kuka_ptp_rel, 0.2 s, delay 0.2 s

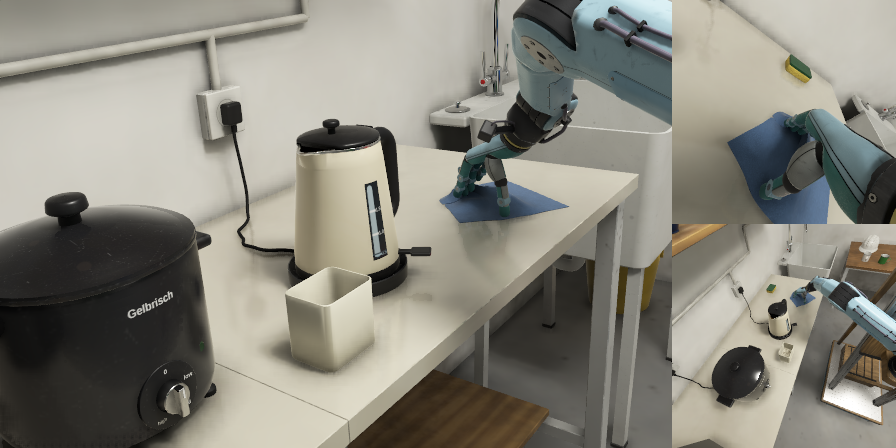R joints 104 67 -48 73 99 43 -81, -230 -728 837, -3 -7 -100, -30 -95 7, 96, tips 17 -8 123, 21 106 124, 4 106 125, -13 107 121, -28 104 102. Torso joints 596. Camera 865 -147 1276, -71 -61 -36, -63 78 -7

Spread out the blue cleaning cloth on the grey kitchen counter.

PTP_REL {A1 -0.20, A2 -0.24, A3 -0.03, A4 0.52, A5 -0.48, A6 0.34, A7 0.19}
